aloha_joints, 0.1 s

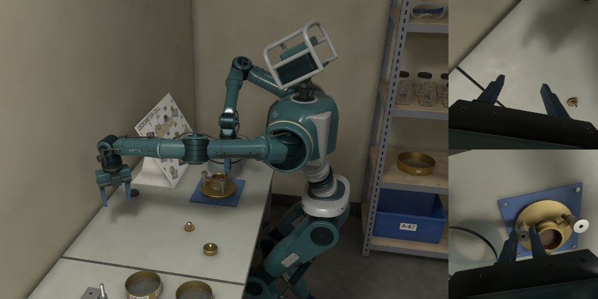R joints 113 8 -114 115 -77 62 92, 316 14 87, 0 1 -100, -13 99 0, 24. L joints 103 40 -118 45 111 -84 -44, 594 421 131, -1 0 -100, -72 -69 0, 71. Torso joints 343. Base. Camera -175 1576 989, 28 -85 -45, -95 -30 -1
[1.798, 0.691, -2.058, 0.793, 1.932, -1.465, -0.765, 0.65, 1.966, 0.140, -1.996, 2.013, -1.345, 1.085, 1.606, 0.22, 0.343, 0.000, 0.000, 0.000]

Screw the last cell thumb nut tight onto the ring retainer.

[1.798, 0.694, -2.058, 0.797, 1.932, -1.464, -0.764, 0.65, 1.998, 0.121, -2.021, 2.015, -1.313, 1.047, 2.082, 0.00, 0.343, 0.000, 0.000, 0.000]
